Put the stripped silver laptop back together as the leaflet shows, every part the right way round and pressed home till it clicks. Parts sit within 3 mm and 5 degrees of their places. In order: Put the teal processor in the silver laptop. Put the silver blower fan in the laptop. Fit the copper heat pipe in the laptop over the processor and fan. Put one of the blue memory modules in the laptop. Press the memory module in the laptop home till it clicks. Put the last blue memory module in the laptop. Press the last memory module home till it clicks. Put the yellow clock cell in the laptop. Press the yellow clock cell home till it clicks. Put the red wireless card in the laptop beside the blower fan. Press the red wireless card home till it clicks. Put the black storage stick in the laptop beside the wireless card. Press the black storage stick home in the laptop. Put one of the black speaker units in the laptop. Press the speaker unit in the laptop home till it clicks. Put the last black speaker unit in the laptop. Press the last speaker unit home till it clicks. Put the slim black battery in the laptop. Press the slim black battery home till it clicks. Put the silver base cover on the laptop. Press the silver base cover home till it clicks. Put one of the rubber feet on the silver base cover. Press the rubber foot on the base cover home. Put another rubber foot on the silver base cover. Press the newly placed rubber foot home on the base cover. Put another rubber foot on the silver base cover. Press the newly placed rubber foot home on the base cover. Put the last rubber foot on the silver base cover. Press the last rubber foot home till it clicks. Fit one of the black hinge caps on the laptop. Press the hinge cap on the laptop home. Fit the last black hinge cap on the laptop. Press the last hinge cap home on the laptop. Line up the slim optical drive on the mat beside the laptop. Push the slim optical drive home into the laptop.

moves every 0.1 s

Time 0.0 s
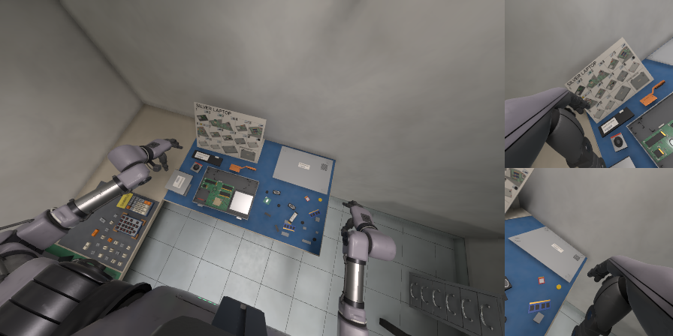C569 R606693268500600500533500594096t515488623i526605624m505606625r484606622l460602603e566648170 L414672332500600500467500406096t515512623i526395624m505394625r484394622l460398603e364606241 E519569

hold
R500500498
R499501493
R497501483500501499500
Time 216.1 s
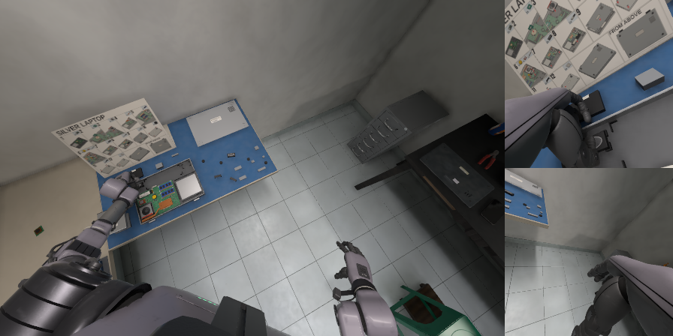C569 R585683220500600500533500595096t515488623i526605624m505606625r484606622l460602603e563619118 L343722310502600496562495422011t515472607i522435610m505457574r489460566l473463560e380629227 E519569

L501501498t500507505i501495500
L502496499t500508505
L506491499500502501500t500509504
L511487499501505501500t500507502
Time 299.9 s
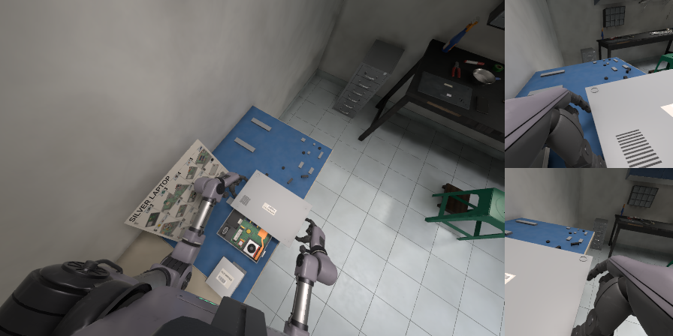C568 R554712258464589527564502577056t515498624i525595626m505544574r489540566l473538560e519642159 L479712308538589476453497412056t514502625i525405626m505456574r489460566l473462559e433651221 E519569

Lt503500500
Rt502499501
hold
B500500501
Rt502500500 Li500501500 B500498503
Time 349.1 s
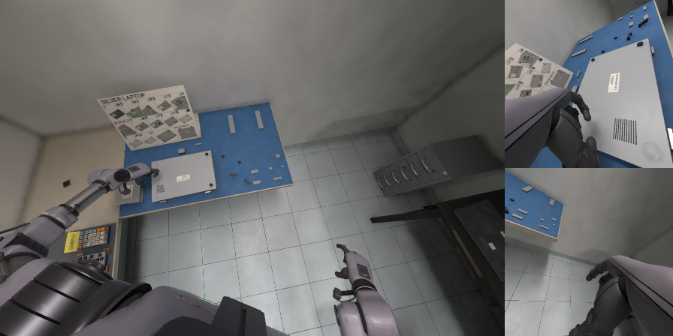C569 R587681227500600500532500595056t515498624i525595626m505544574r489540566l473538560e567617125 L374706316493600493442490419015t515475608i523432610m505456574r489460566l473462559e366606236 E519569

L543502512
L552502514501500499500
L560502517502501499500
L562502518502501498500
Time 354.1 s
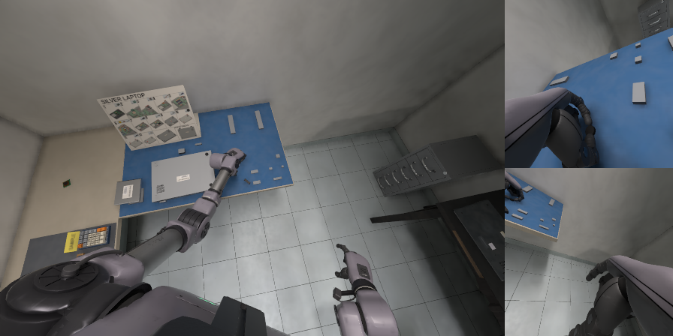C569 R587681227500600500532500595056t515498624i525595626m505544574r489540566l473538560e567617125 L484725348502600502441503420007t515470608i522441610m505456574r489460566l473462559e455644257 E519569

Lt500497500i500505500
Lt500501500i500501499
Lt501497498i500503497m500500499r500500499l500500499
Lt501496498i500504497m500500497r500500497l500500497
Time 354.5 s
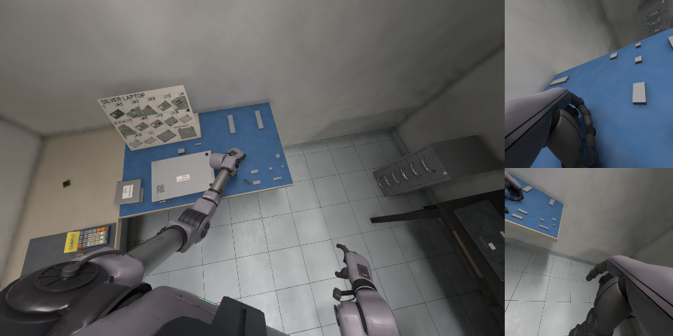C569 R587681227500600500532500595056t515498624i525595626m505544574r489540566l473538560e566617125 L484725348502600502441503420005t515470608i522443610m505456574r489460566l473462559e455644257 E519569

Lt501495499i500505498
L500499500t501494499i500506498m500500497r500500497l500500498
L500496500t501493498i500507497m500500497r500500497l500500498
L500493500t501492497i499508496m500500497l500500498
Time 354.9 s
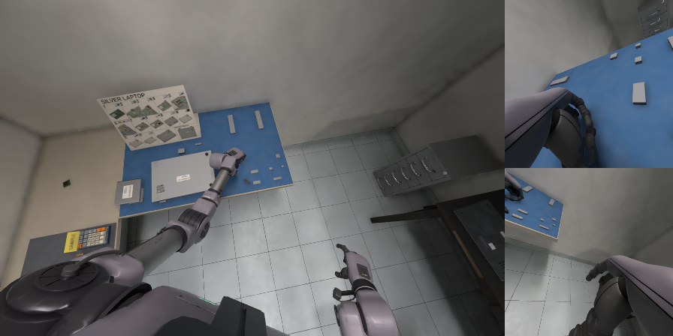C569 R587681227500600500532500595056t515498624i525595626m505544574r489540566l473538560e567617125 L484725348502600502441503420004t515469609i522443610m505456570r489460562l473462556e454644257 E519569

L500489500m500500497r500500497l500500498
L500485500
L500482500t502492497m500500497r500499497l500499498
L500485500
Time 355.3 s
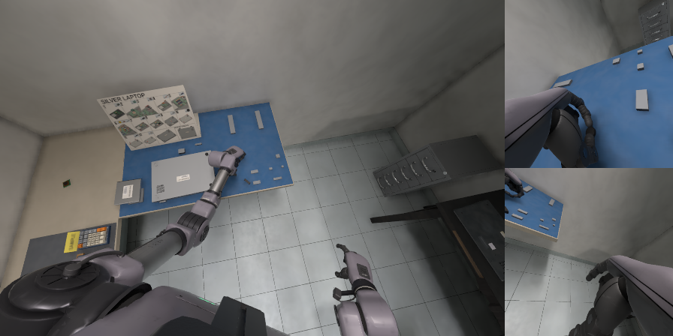C569 R587681227500600500532500595056t515498624i525595626m505544574r489540566l473538560e567617125 L484720348502600502441503420004t515469609i522444611m505456567r489460559l473462554e454645254 E519569

L500492500m500500497r500499498l500499498
hold
L500500500
Lm500499499r500498499l500499499
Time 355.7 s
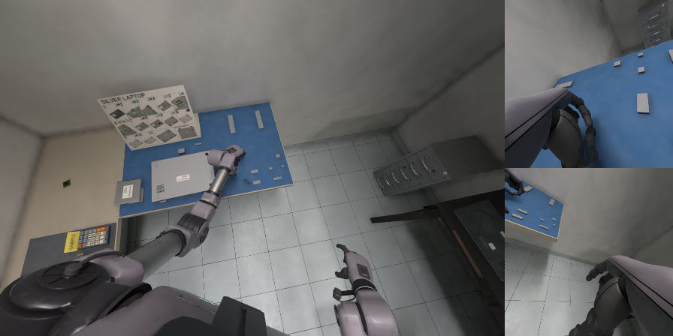C569 R587681227500600500532500595056t515498624i525595626m505544574r489540566l473538560e567617125 L484716348502600502441503420004t515469609i522444611m505456563r488458556l472461552e454646253 E519569

L498494499
L495484498500499500500
L485481493500496500500
L472486486500492500500
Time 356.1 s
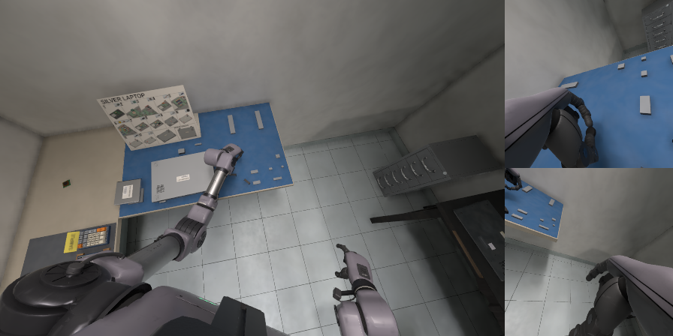C569 R587681227500600500532500595056t515498624i525595626m505544574r489540566l473538560e567617125 L480711347502600502444503417004t515469609i522444611m505455563r488457556l472460551e452647250 E519569

L458493479499488500500
L448498474499485500500
L443500473499484500500
L443501472500484500500
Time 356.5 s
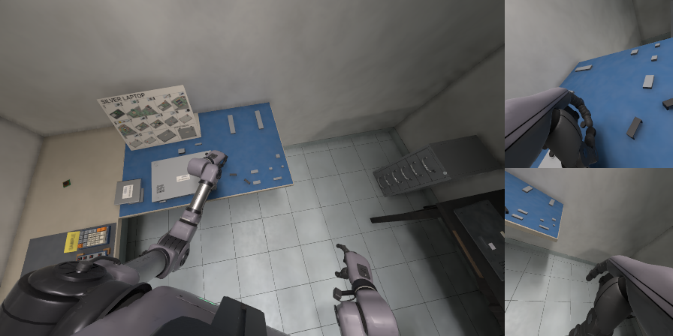C569 R587681227500600500532500595056t515498624i525595626m505544574r489540566l473538560e567617125 L459709336502600501462502407004t515469609i522444611m505455563r488457556l472460551e438650236 E519569

L442501472500483500500
L443501472500484500500
L443500472499484500500
L443500472499484500500
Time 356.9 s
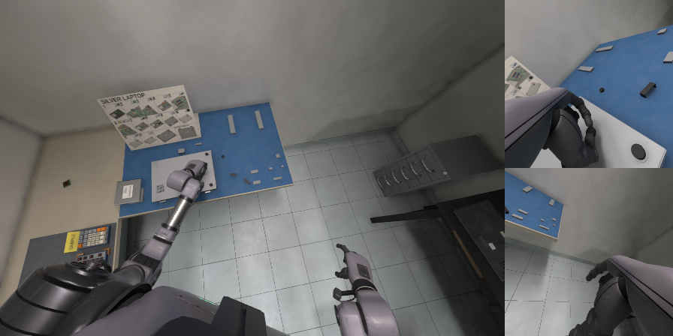C569 R587681227500600500532500595056t515498624i525595626m505544574r489540566l473538560e567617125 L435709324501600501485502401004t515469609i522444611m505455563r488457556l472460551e419648223 E519569

L443501473500483500500
L443501473500484501500
L443501472500484501500
L444500472500484500500
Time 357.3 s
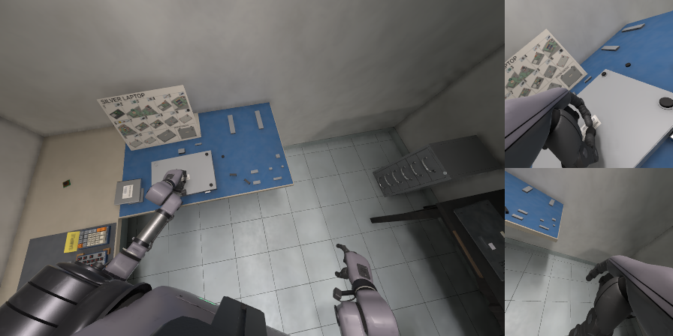C569 R587681227500600500532500595056t515498624i525595626m505544574r489540566l473538560e567617125 L411710313501600502508502400004t515469609i522444611m505455563r488457556l472460551e399639212 E519569

L444501472500483500500
L443501473500483500500
L445501473500484500500
L446501474500484500500
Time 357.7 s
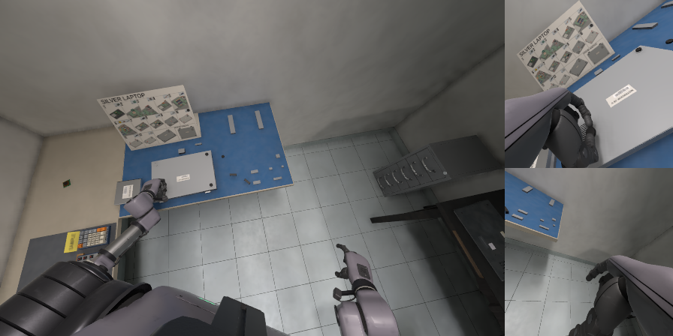C569 R587681227500600500532500595056t515498624i525595626m505544574r489540566l473538560e567617125 L388710301501600502531501405004t515469609i522444611m505455563r488457556l472460551e381624207 E519569

L457505479500487500500
L470510485500491500500
L484511492500495500500
L493507496
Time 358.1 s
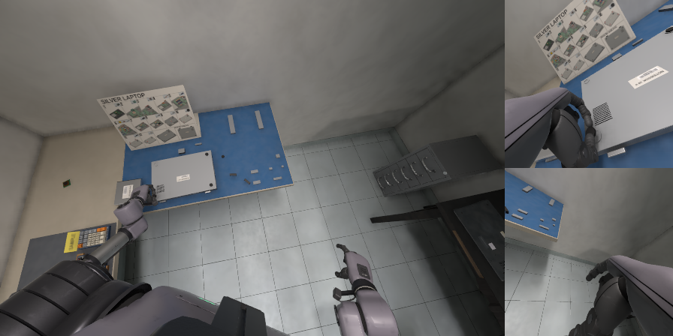C569 R587681227500600500532500595056t515498624i525595626m505544574r489540566l473538560e567617125 L377713296501600502542501409004t515469609i522444611m505455563r488457556l472460551e376618207 E519569

L499502499500499501500
hold
hold
hold
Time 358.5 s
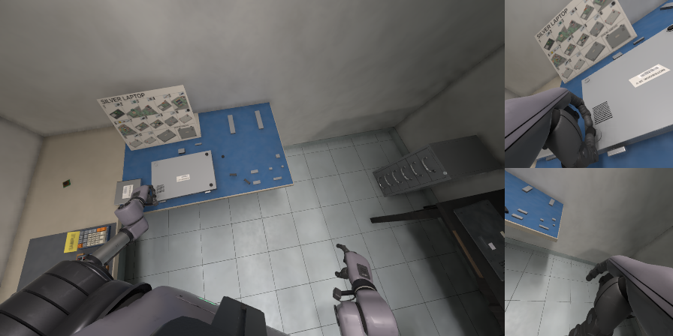C569 R587681227500600500532500595056t515498624i525595626m505544574r489540566l473538560e566617125 L377713296500600502542502409004t515469609i522444611m505455563r488457556l472460551e377619206 E519569

L499506502
L499511502499501500500
L500511502
L500508500
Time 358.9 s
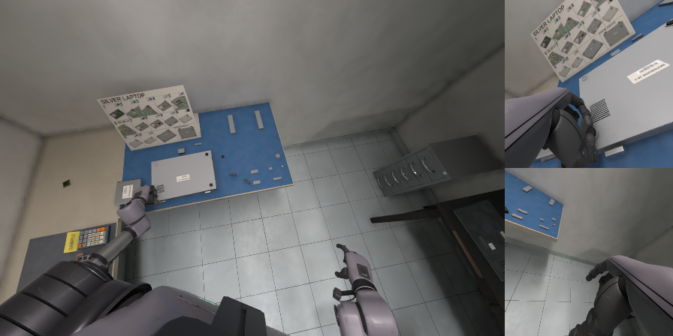C569 R587681227500600500532500595056t515498624i525595626m505544574r489540566l473538560e566617125 L377717296500600501541501409004t515469609i522444611m505455563r488457556l472460551e379622207 E519569

L500506500
L500505500
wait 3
Lt501496499i499504498
Lt500499500i500501500
Lt500501500i500499500
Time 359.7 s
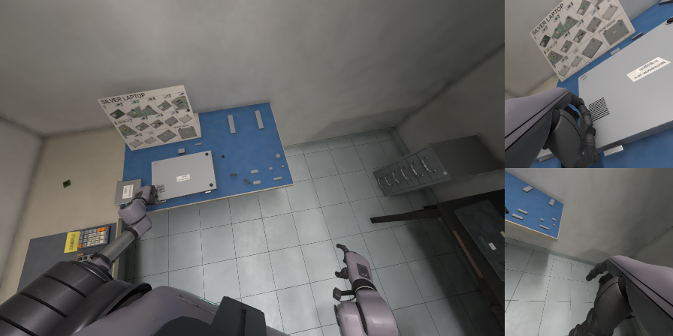C569 R587681227500600500532500595056t515498624i525595626m505544574r489540566l473538560e567617125 L377718296500600501541501409005t515470608i522444610m505455563r488457556l472460551e381623207 E519569

Lt500501500
Lt500502500i500498500
Lt500502500i500498500
L500500500t500505500i500494500m500500501
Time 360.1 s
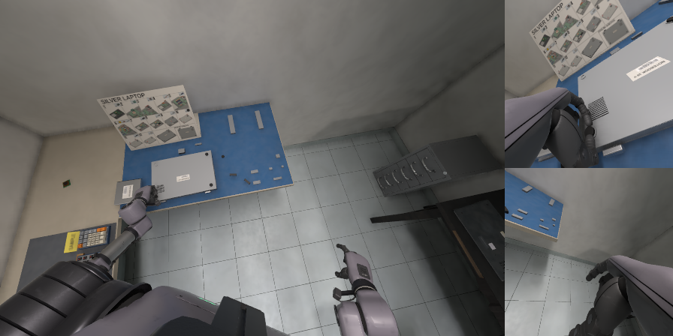C569 R587681227500600500532500595056t515498624i525595626m505544574r489540566l473538560e567617125 L377718296500600501541501409007t515472608i522443610m505455563r488457556l472460551e381623207 E519569

Lt501503500i501491500m500501505r500502504l500501504
Lt501501500m500500506r500501505
Lt500498501i500498500m500500506r500501505l500501505
Lt500497500m500500506r500501505l500501504
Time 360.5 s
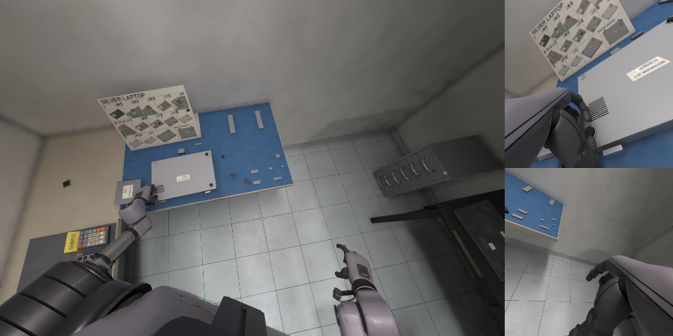C569 R587681227500600500532500595056t515498624i525595626m505544574r489540566l473538560e567617125 L377718296500600501541501409014t515474608i523434610m505456569r488458560l473461555e381623207 E519569

Lm500501505r500501505l500501504
L500499500i500501500r500501504
L500498500t500499500r500501502
L500495500
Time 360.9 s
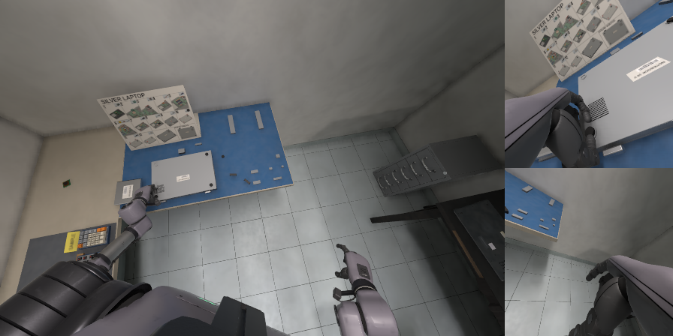C569 R587681227500600500532500595056t515498624i525595626m505544574r489540566l473538560e567617125 L377718296500600501541501409010t515471608i522436610m505457574r489460566l473462559e381623207 E519569

L500492500
L500492500
hold
L500499500
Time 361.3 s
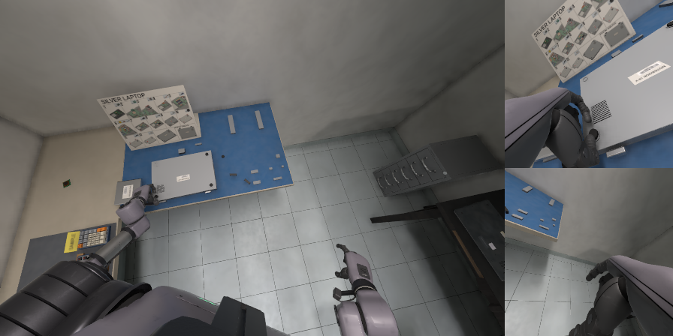C569 R587681227500600500532500595056t515498624i525595626m505544574r489540566l473538560e567617125 L377715296500600501541501409010t515471608i522436610m505457574r489460566l473462559e378621207 E519569

hold
hold
L501499492495500499500
L503500484491500497500
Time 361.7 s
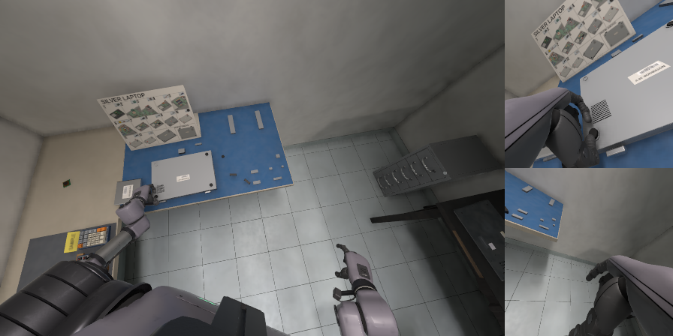C569 R587681227500600500532500595056t515498624i525595626m505544574r489540566l473538560e567617125 L377715295500600499542499409010t515471608i522436610m505457574r489460566l473462559e378620207 E519569

L502503485492500498500
L501506492495500499500
L501508498
L501507500
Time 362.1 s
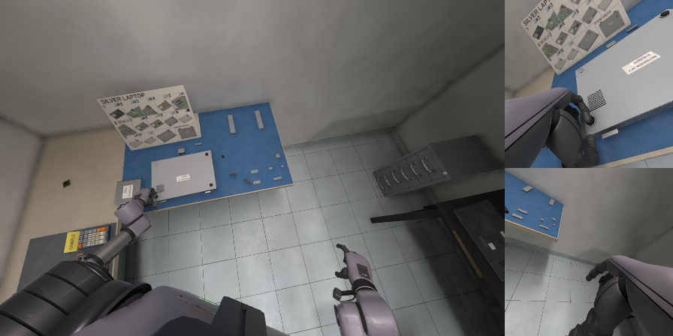C569 R587681227500600500532500595056t515498624i525595626m505544574r489540566l473538560e567617125 L377717291502600491541490409009t515471608i522437609m505457574r489460566l473462559e378620207 E519569

L501506500
hold
Li500496503
hold
L501502498t500502500i501493504
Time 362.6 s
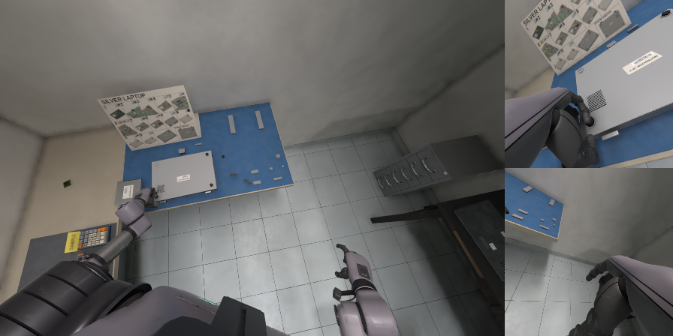C569 R587681227500600500532500595056t515498624i525595626m505544574r489540566l473538560e567617125 L377718291502600491541491409008t515471608i522439607m505457574r489460566l473462559e378620207 E519569

L502492499t500504500i501490504
L506482502i501489504
L515478513500500500500i500496501
L526482522501500500500i500502499
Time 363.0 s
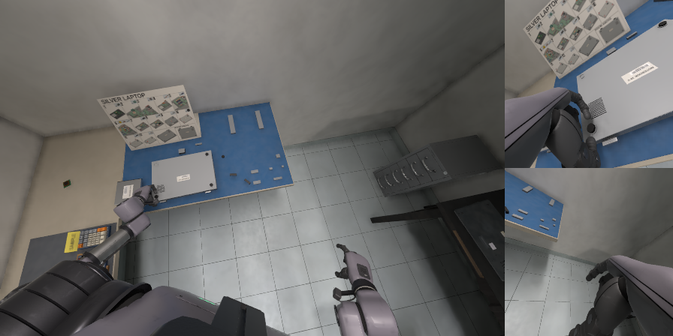C569 R587681227500600500532500595056t515498624i525595626m505544574r489540566l473538560e567617125 L380712293502600491542491410017t515475608i523428611m505457574r489460566l473462559e375617208 E519569

L539490532502500500500
L546497537502500501500i500503499
L550499540502501501500
L551500541502501500500
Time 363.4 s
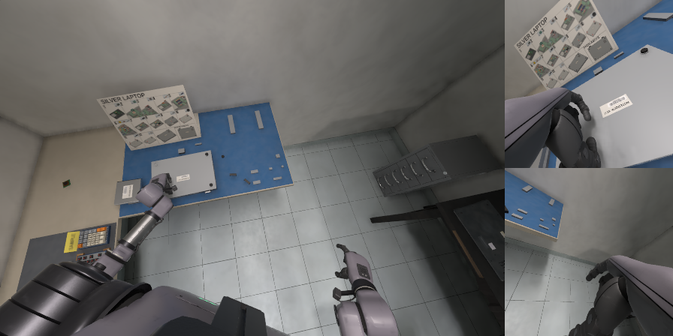C569 R587681227500600500532500595056t515498624i525595626m505544574r489540566l473538560e566617125 L400709310502600494541494409015t515475608i523432610m505457574r489460566l473462559e390633212 E519569

L550500541502501500500
L550500541502500501500
L552499542503500501500
L551500541
